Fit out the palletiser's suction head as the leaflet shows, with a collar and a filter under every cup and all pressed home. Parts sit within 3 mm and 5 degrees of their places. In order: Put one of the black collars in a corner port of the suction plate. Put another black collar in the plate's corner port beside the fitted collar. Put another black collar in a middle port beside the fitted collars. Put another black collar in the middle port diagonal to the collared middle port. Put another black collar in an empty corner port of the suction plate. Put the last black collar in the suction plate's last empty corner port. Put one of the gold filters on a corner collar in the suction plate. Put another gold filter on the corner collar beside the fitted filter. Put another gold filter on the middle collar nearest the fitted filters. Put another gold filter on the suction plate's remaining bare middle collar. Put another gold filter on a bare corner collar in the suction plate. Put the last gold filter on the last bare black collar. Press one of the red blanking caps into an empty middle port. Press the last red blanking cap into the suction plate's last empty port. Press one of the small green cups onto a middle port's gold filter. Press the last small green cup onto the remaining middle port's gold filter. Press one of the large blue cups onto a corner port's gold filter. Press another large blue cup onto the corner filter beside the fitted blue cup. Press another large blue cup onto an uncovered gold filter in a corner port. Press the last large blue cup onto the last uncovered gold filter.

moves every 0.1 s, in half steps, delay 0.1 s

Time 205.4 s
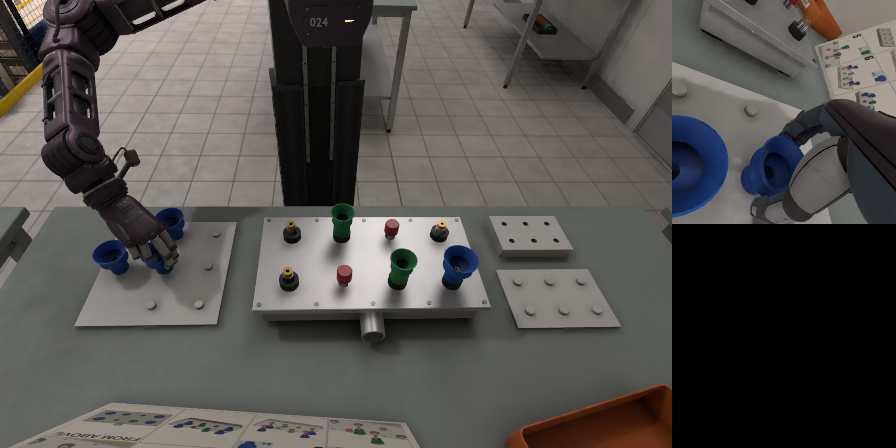C548 R425632351501600491583495445044t513511605i520567606m506568606r492534555l482532550e392565426

Rt500503500i500499500m500497499
Rt500508499i500498499m500497498r500500498l500501499
Rt501514498i499496499m500495498l501500498
Ri499494499r500500497l501500498
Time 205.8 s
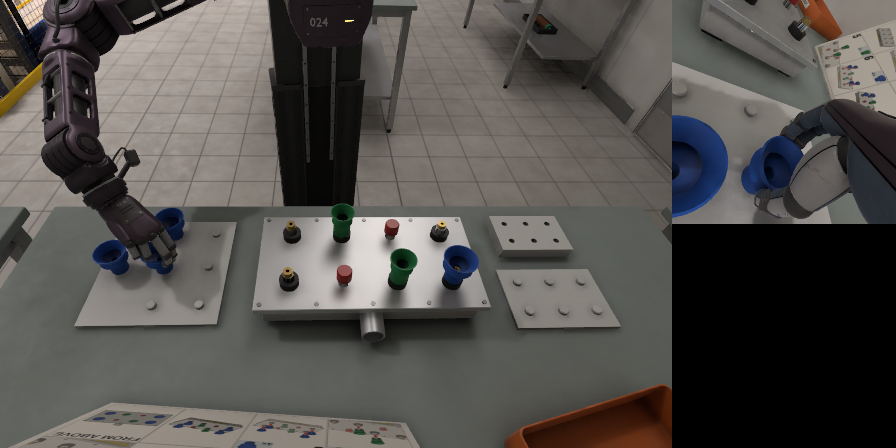C548 R425632351501600491583495445037t513515604i520565605m506565605r492534554l482533549e392565426

Rt501514497i499492499m499491498l501500498
Ri500491499m499490498r500500498l500500498
Rr500500498l500500498
Rt500513498i500493499m500491498r500500498l500500498
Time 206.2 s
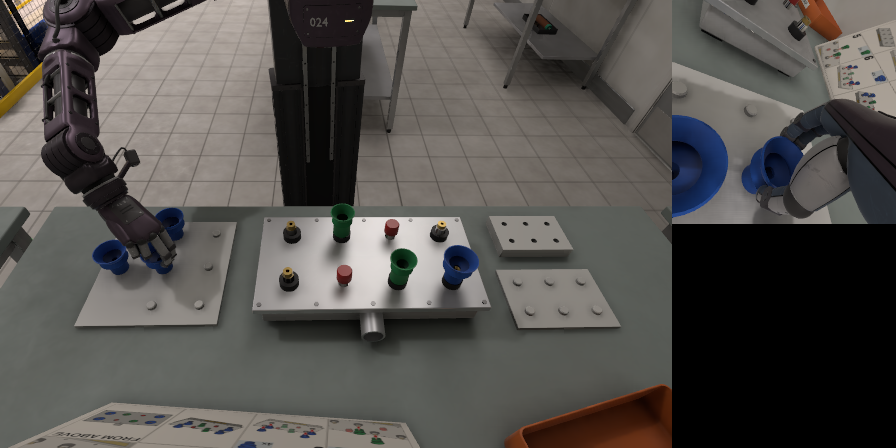C548 R425632351501600491583495445034t513516604i520562605m505563605r492534551l482533546e392565426

hold
Rr500500498l500501498
R503492501
R504480500
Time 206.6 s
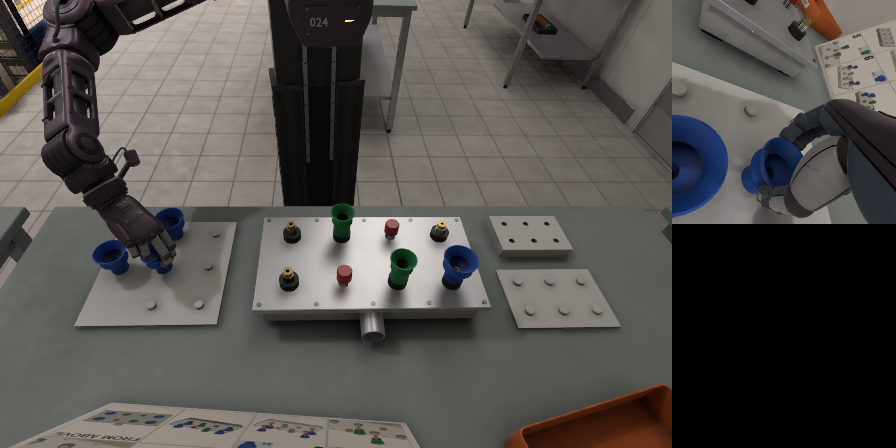C548 R425632351501600492583495445032t513517604i520562605m505563605r492534549l482534544e392564426

R516462502t501514497i499493499m500491498r500501499l500501499
R535448504
R560442506
R582438507
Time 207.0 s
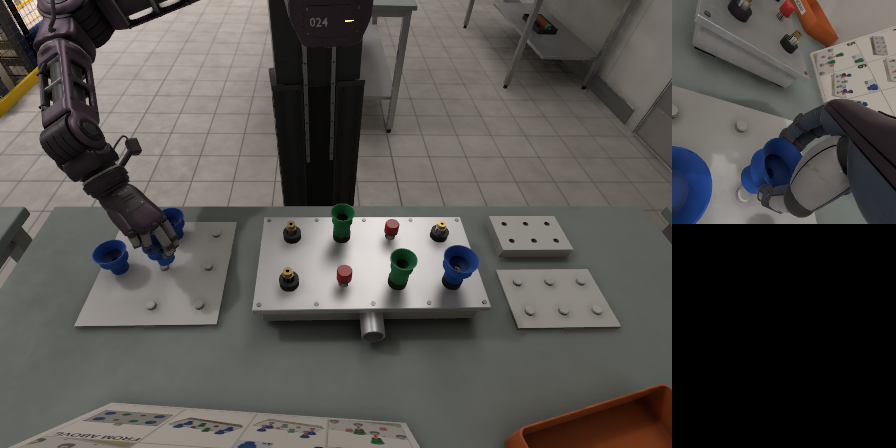C548 R431623351501600491583495445031t513518604i520561605m505562605r492534548l482534543e391561426

R598438509r499501499l500501500e505486482
R605440510
R607444509
R610450510
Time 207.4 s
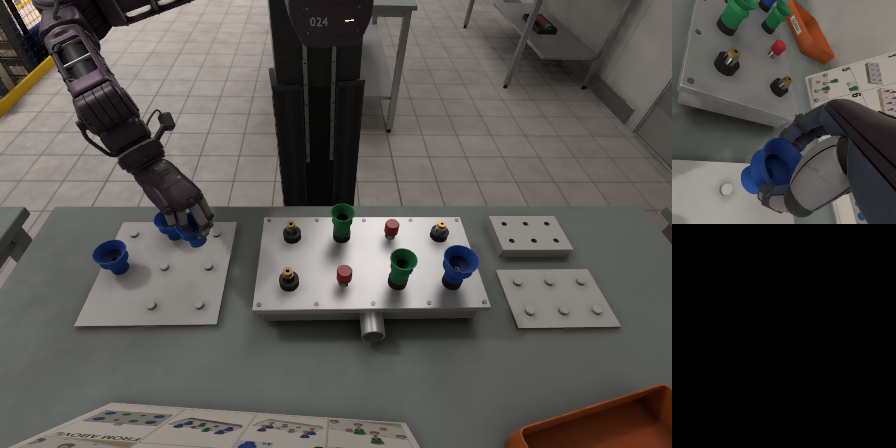C548 R450612353500600491583495445030t513518604i519561605m505561605r491535547l482535543e392560422

R611454509t500512498i500495499m500493498r500501500
R614458510t500511498
R612460511
R614464510t501510498i499496499m500494498
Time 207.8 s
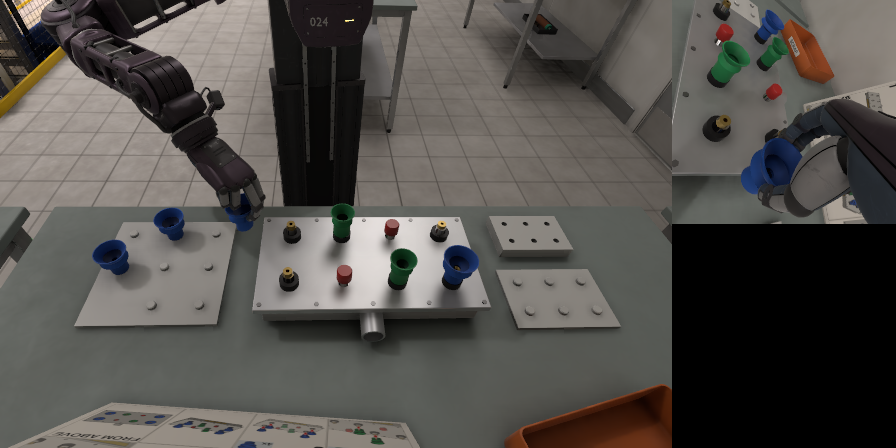C548 R471604355501600492583495445030t513518604i520560605m505561605r491536547l482535543e400564412

R614468510
R617472511t501509499
R617476511i500496500
R619480512t501511498e586512438
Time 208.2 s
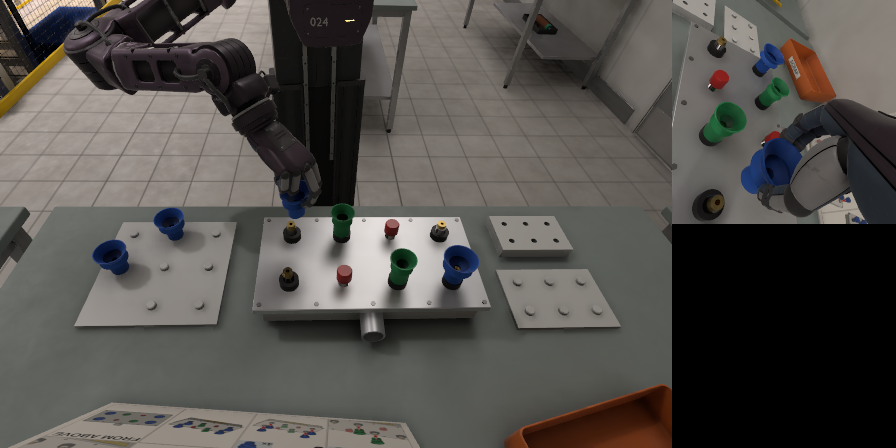C548 R493598357501600492583495445030t513518604i519561605m505561605r491536547l482535543e414569399

R619486512e590506442
R619492512t500509498m500495499e591492444
R617498511t500507498i499497499m500496499e594490451
R617504511t500506499e597484457
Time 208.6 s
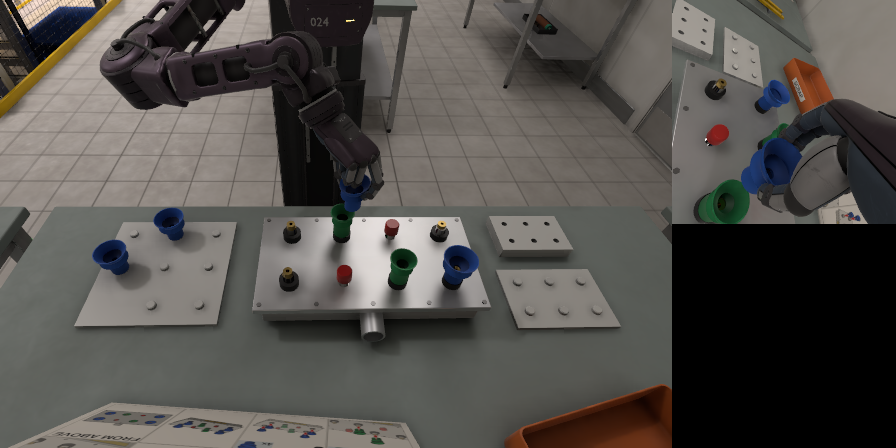C548 R516597358501600492583495445030t513518604i520561605m506561605r491536547l482535543e432568388

R618514513i500498499e601492466
R615522512t501510499i500496500m500495499e599504478
R609532513t501512497i500495499m500494498e598516489
R603540511t501513497m499493498
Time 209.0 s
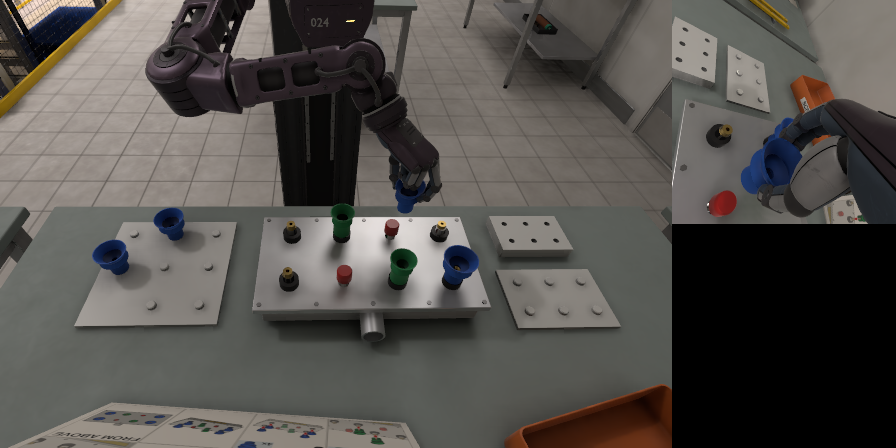C548 R538601360500600492583495445030t513518604i520561605m506562605r491536547l482535543e452568383

R586544510t501511498i499495499
R563538509t501510498
R536526506
R515512504499500498500
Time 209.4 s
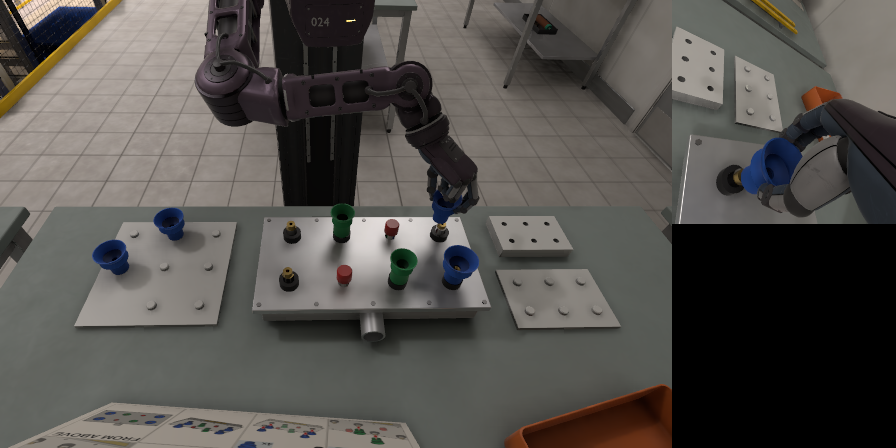C548 R551608362500600492583495445031t513518604i519561605m505561605r491536547l482535543e464572384

Rt500512498
hold
Rt500515497i500493499
R501500502m501492498
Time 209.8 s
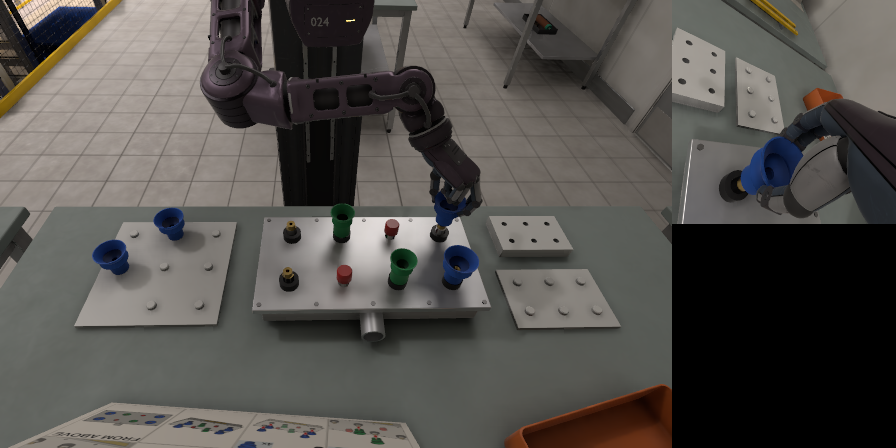C548 R551608362501600492583494445033t513516604i520562605m505563606r491536547l482535543e464573384

hold
R502504499m500490497
R503510501
R501516502
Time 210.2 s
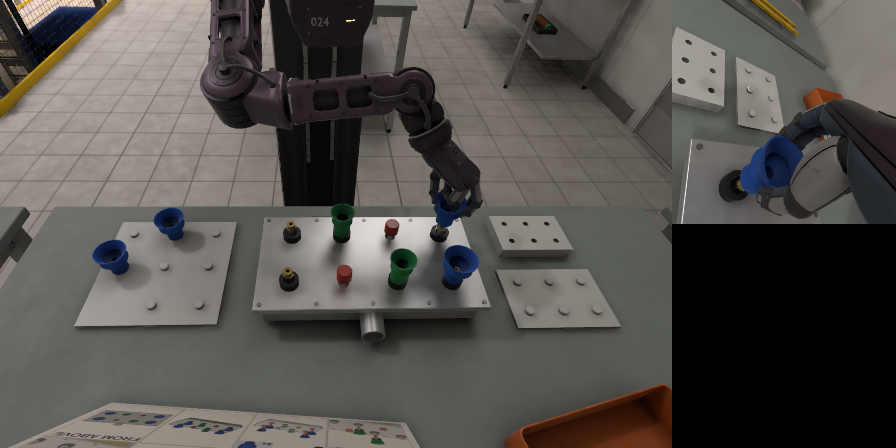C548 R551609361501600492583494445034t513516604i521563605m505563606r491536547l482535543e464573385

R501518502
R501518502
R501516502
R501516502
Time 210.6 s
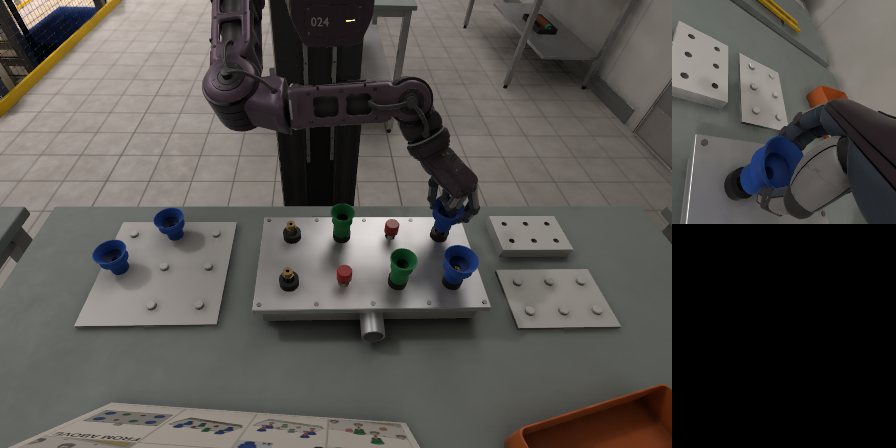C548 R551613361501600492583494445034t513516604i521563605m505563606r491536547l482535543e464575385

hold
hold
hold
R502506504t502520496i498490498m501489496
R502514504t503528492i497486497m500484494
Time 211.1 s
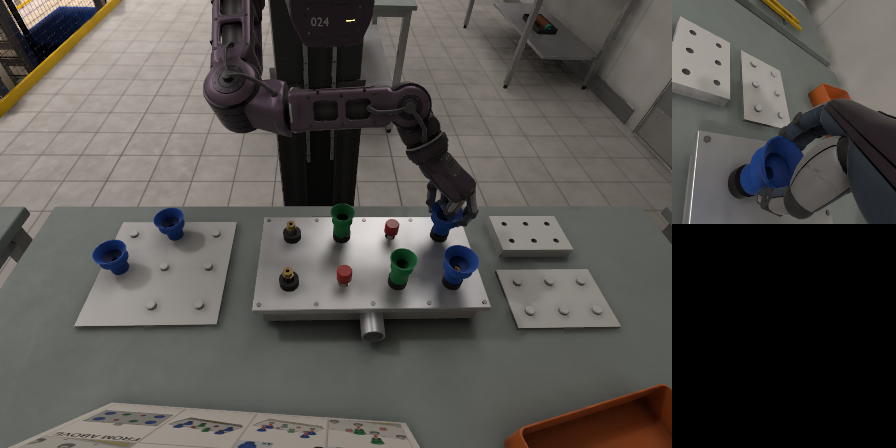C548 R551614361501600492583494445034t513516604i521563605m505563606r491536547l482535543e464576386

R502518504t503529491i497485497
R501520502t503530491m500483494
R500524500t503531490i498484497
R500530500t504532489i498484496m500482493
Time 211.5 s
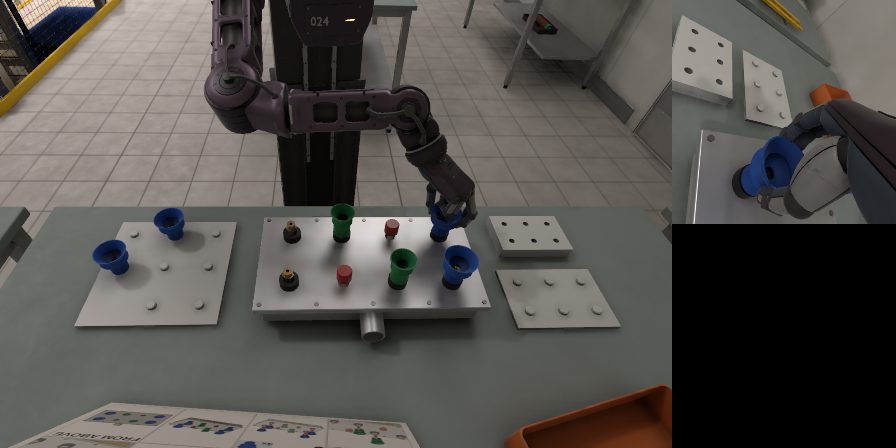C548 R551616362502600491583493445034t513516604i520562605m505564605r491536547l482535543e464577386

R502530499t503531490m500482494
Rm500483494
hold
R501526497
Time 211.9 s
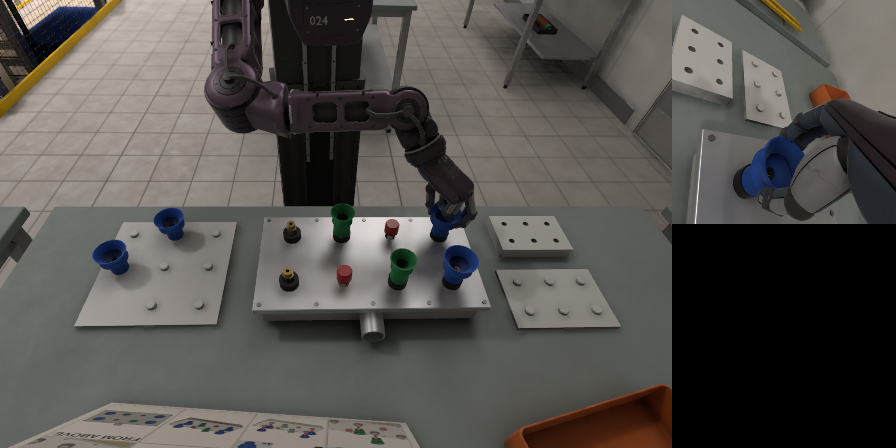C548 R551616362502600491583493445034t512516604i520562605m504564605r491536547l482535543e465577386

R499518498
R499508498
R501498497
R501492497
R499490498
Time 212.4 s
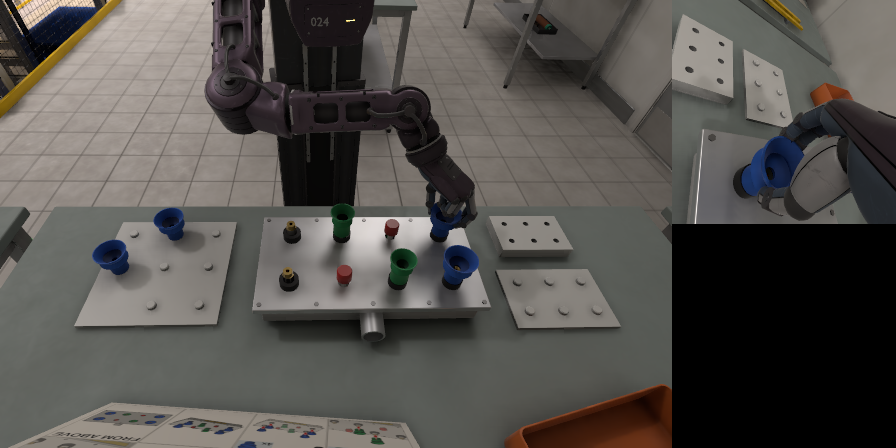C548 R551616362501600492583495445034t512516604i520562605m504564605r491536547l482535543e464577386

hold
hold
R502494499t502524494i499489498m500487496
R502498499t500508499i500496500m500495499
Rt500499500i500501500m500501500
